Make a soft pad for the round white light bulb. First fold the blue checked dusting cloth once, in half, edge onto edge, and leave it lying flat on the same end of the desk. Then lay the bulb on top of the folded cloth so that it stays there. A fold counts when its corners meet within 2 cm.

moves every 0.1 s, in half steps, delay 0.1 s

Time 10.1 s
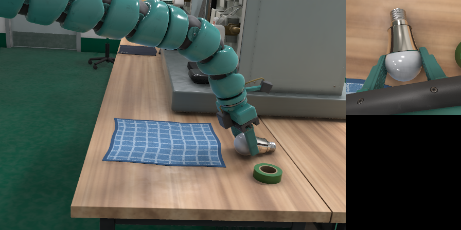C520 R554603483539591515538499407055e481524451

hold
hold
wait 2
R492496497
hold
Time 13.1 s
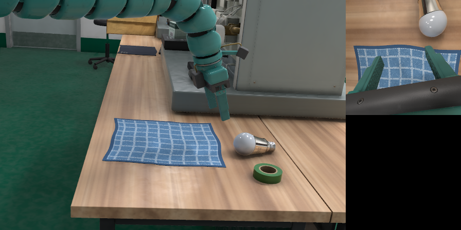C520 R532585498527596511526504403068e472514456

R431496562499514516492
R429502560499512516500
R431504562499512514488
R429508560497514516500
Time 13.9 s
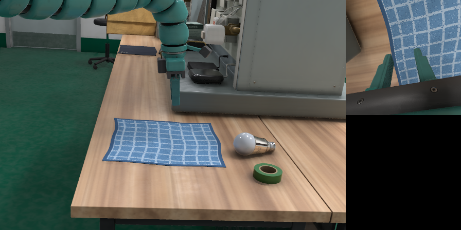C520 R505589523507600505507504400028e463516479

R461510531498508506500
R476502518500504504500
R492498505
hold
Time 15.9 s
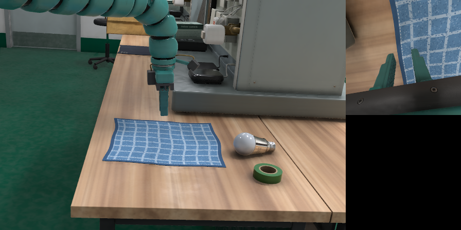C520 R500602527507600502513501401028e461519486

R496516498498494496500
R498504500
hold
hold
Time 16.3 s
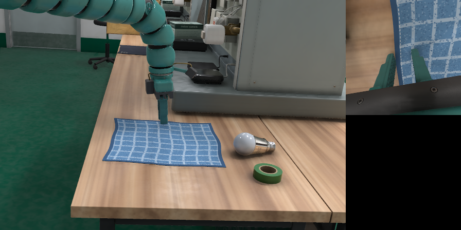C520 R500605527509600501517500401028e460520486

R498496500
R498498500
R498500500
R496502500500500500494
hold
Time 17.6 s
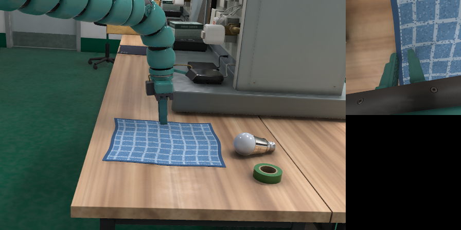C520 R500606527509600502517500401017e460521487

R498504498500500500494
hold
hold
hold
R496504498500500498496
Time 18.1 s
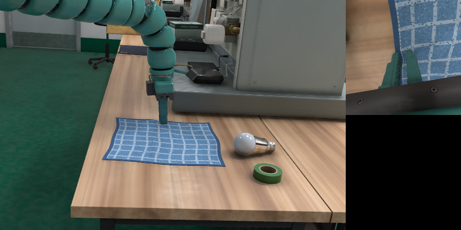C520 R500606527509600502517500401011e460522487

hold
R496502496498500500503
hold
R496504498500500500495
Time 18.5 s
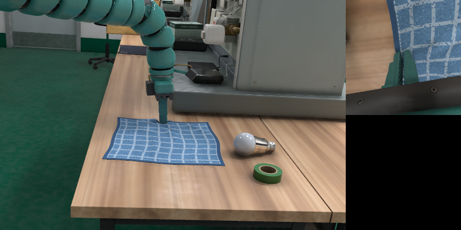C520 R500606527509600501517500401004e460522487

hold
hold
R496504498
hold
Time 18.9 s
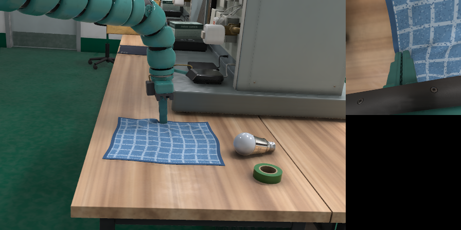C520 R500606527509600502517500401001e460522487

hold
R497480488500500506500
R496464474501500514500
R500464456501500512500
R497476444498500506500
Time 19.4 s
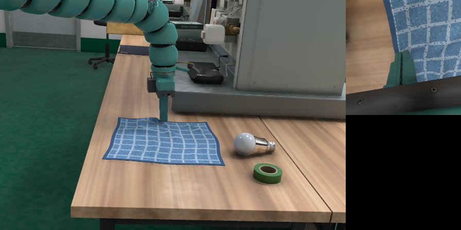C520 R501602524504600502517501401001e463518481

R495484437e507502440
R495488433500500500500e500518432
R496490429e492518427
R496490423502500496500e482522424
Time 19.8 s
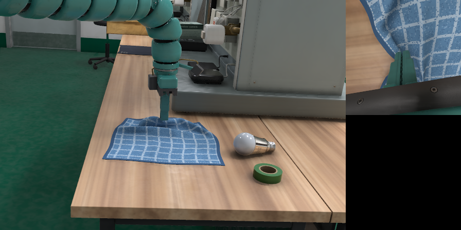C520 R501599511503600502517501401001e463520467

R498490424502500494500e468530429
R499490438504500496500e464536451
R500492456502500498500e465538483
R501496468e459542511
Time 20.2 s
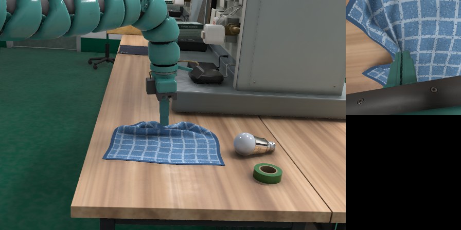C520 R501597498507600505518503402001e456526457

R495502465e458542523
R491506461e466534517
R494508451496500502500e475528512
R497510444496500504500e483530509
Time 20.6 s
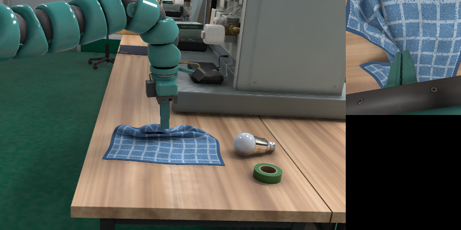C520 R502597490507600505517504402001e448533460

R496514450496500506500e495532508
R495514457494500505500e504526502
R496508476494500503500e510512499
R499502490e506506499
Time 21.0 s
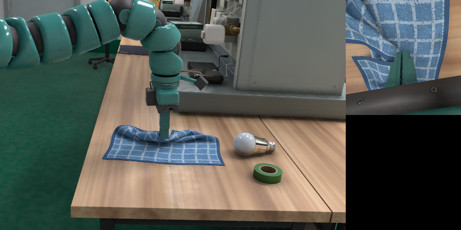C520 R501600480503600502517501401001e448538461

hold
hold
hold
R496498500
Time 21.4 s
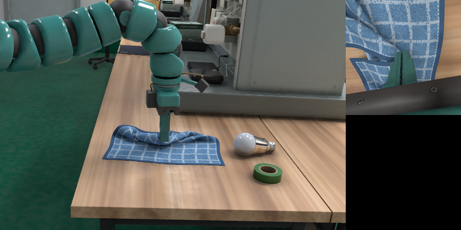C520 R502600480503600501517500401001e448538461

R497502494
R498510480498500504500
R498518470
R498520470500500504500
R498516480
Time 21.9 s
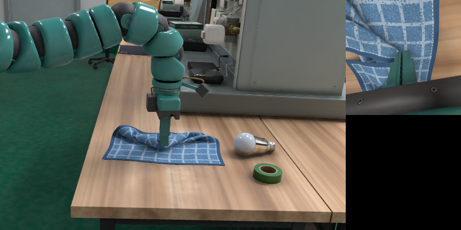C520 R502603475501600500517500401001e449540459

R497508490
R496502498
hold
hold
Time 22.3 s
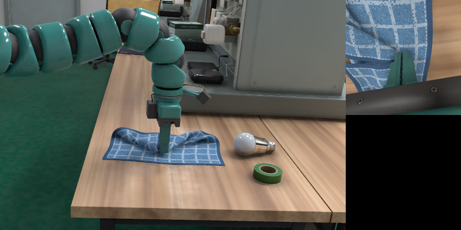C520 R502605473500600500517500401001e449541458

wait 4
R498498502
hold
hold
hold
R498498498500500500535
R499498494
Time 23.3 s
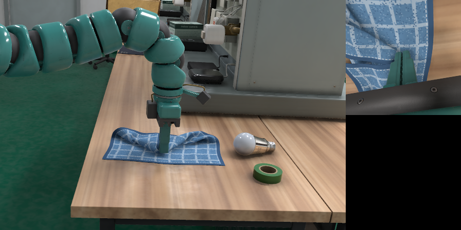C520 R502605474500600500517500401001e449541458

R499500488
R498504480
R496504472498500500500
R497500468
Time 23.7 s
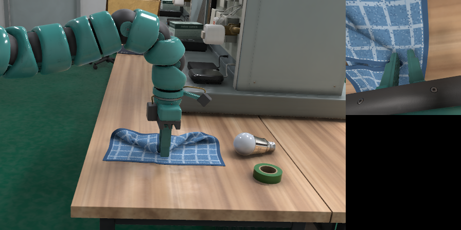C520 R502606470500600500517500401036e448542457

R499498466
R499496464
R499496466
R498490472500500498500
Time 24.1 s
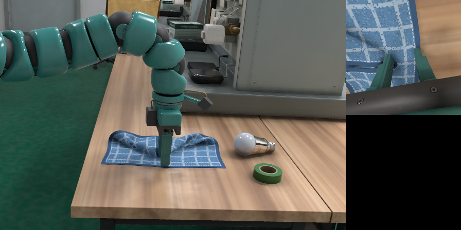C520 R502605462500600500517500401036e448543455

R499466488503500492500
R497444508505504488494
R492448525505520488500
R489468539507538491488
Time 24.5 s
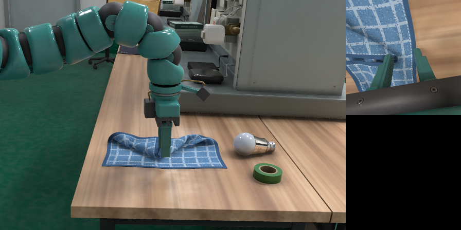C520 R502597463507600503511502401036e443540459

R486484543506546495500
R486490543506548497485
R487492541506550499500
R485496541506550500494
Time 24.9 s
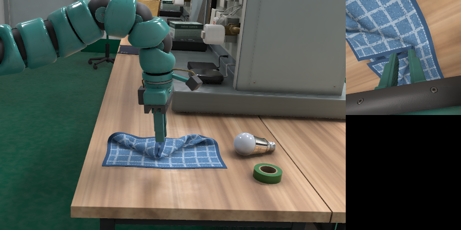C520 R499595472511599505477507403018e438540465

R484498543506550502500
R484500543506548504497
R487502541504544504500
R487504535504540504500
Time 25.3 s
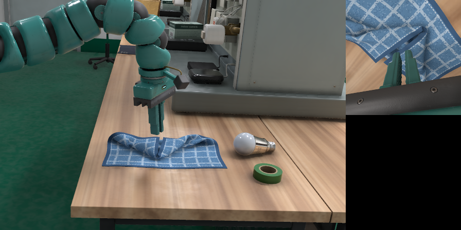C520 R497595481510599504445509417008e437539468

R490502529504534504500
R490502523502528502500
R495500514502516502500
R496498506502506500503
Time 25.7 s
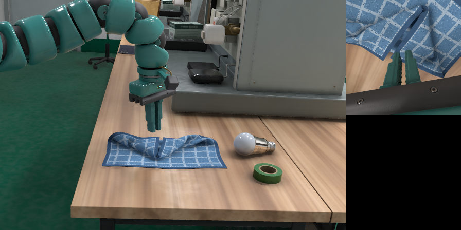C520 R495596486508600504429508430008e437539469

R498498500500500500503
R498498500500498500503
R498498500500500500503
R498498500500500498496
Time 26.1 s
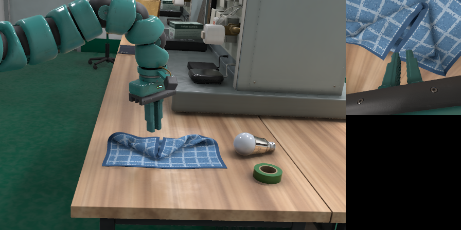C520 R495596486508600504429508430011e437539469

hold
R498498500500500500500
hold
hold
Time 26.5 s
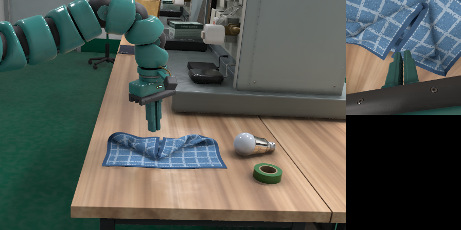C520 R495596486508600504429509430004e437539469

hold
R517502489498508506500
R538510479495514512500
R542522473495516514500
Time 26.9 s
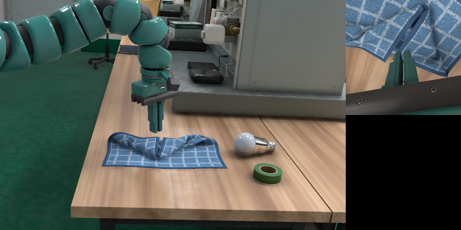C520 R499597484504600502425504434004e445538465

R530532478495514510500e571490448
R513534487498508506500e542496459
R500532494e518506475
R500516500
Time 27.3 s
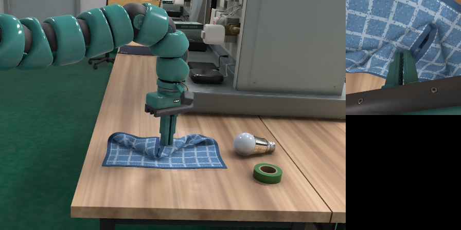C520 R503605481499600498421498438004e454538458

hold
R498502498
hold
hold
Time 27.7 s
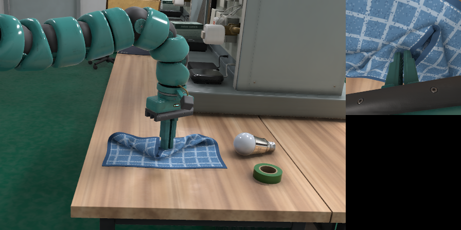C520 R503606481499600499421498438004e454538457

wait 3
R494500498500500500515
R489500493
R485498491500500500530
R483498491
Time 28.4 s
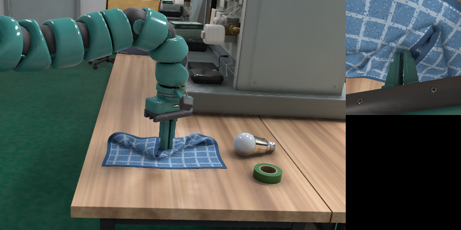C520 R502606480499600499421499438004e452539458

R483500489500500498540
R483500489500500498520
R483498489500500500517
R485498489
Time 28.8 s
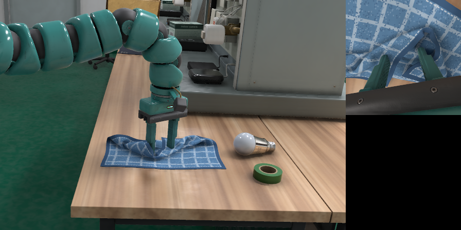C520 R499606478499600500421499438059e447541460

R485498489498500500515
R483498489
R483498491500500500515
R483498491500500500500
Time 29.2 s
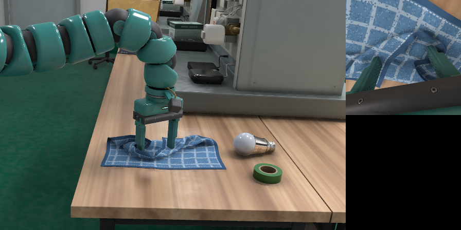C520 R496606475499600499421499438089e443542462

R483498489500500500515
R483500487
R485500491
hold
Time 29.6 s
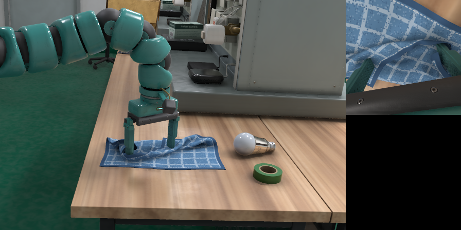C520 R493606473499600500421500438110e439543463

hold
hold
R494492498505500492500
R490486495509500487500
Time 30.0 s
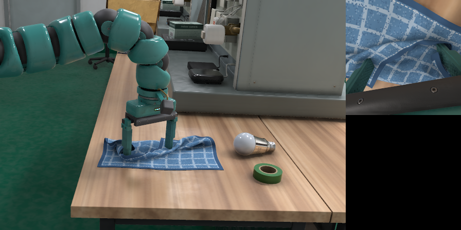C520 R493606473500600500421500438110e437543464

R481484490509500487500
R475488484507500489500
R471492482e465522509
R469496481e474522504
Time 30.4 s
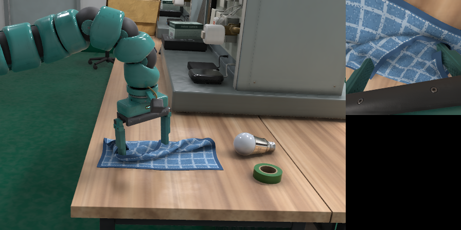C520 R489603470509599507422511439110e428545467

R469496481
R467496483500500500500
R471488484e481492506
R477482488498500502500e489486509
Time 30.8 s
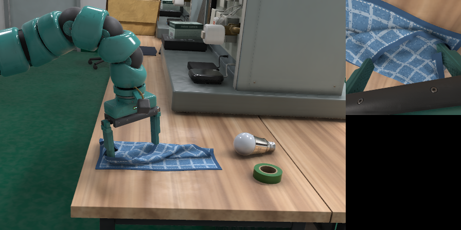C520 R483602466509599508422512439110e422546468

R487474493496500504500e503484508
R494472496496500506500
R496482498
hold
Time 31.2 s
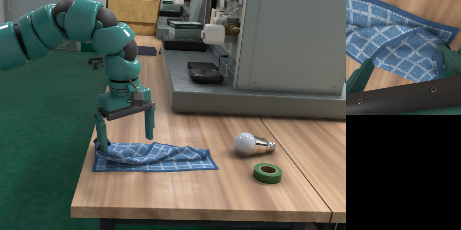C520 R481598465507600505421509439110e423543469

hold
hold
R491498493500500500478
R481498488500500500460
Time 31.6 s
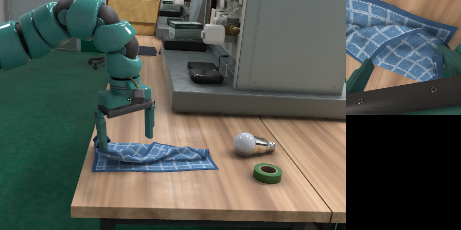C520 R480597464506600505421508439110e423543469

R477500484498500500460
R477502484498500500460
R477502484500500500460
R477500484500500500460
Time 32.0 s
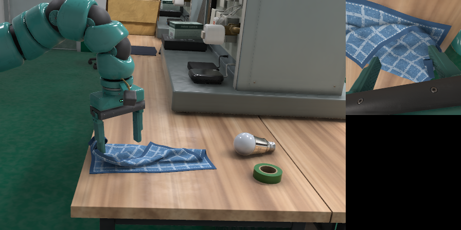C520 R476598461507600505421508439070e419544469

R477500484500500500460
R479500484498500500460
R479500484498500500460
R481500484500500500460
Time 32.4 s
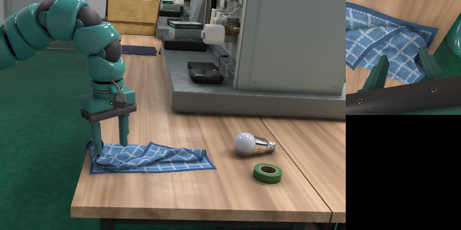C520 R472598458507600505422508439032e416544469

R487500491500500500468
hold
R496498500
hold
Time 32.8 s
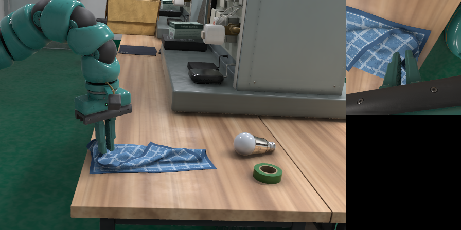C520 R470599457506600505422508439002e415544469

hold
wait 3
R498486520498484496500
R497474542499468492500
R495472558499456490500e478480528
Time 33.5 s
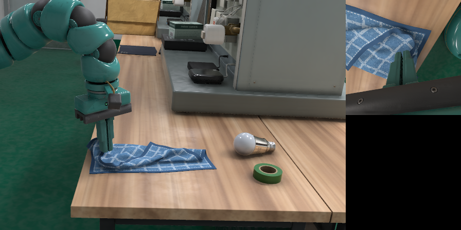C520 R470597459508600505427509433002e413543471

R495480562499452492500
R497486564499448492500
R495490564499446494500
R495492562497446494500
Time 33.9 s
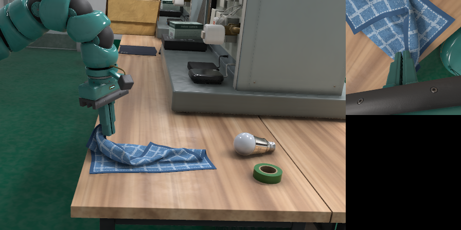C520 R470593472512599507455512411002e409541476

R497496564496448496500
R497502564496448498500
R497506566494446500500
R499508566494446501500
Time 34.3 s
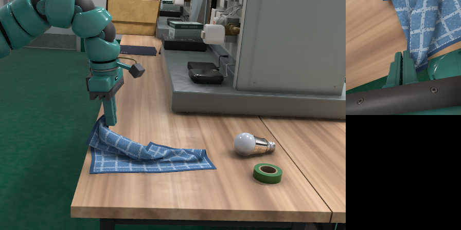C520 R469593486511599508493509401002e409541479

R501510566494446501500e523492512
R501512566494448503500
R500512568494448503500
R502516568494448505500
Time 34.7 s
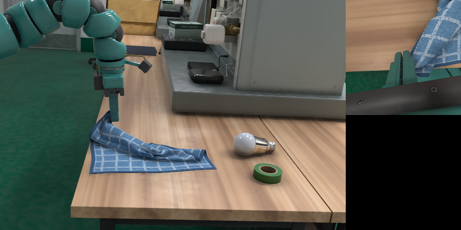C520 R469596500506600505531503405002e414540482

R504518569494450505500
R507518565496458506500
R505518559500466504500
R506514549502476502500
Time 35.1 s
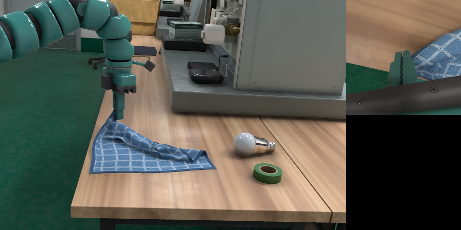C520 R470601514501600499560499420002e426539483

R503512538502484500500
R502506520502492500500
R499500508
hold
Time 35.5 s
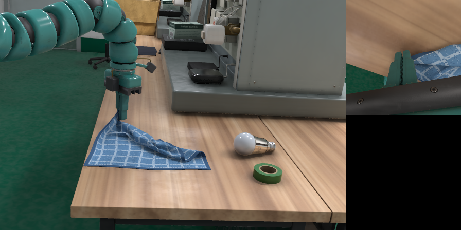C520 R471603520500600500569500427002e431538483

hold
hold
R490502501
R480504502
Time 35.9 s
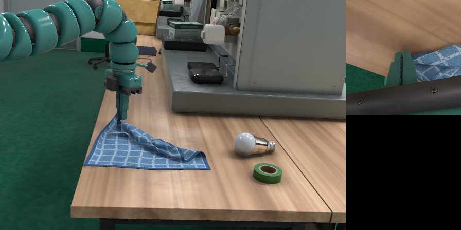C520 R471603520500600500568501427002e430538483

R474504504
R476504504
R480504504
R482504502498500498511
